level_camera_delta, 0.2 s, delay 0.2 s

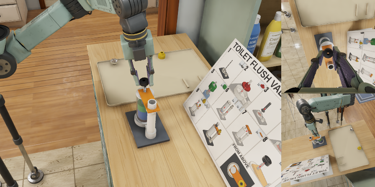R 12 508 641, 15 99 3, 98 -15 12, 27. Base. Camera 1565, 0 66 75, 100 -1 0

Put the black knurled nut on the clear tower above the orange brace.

R501505499499500499494 B500500500
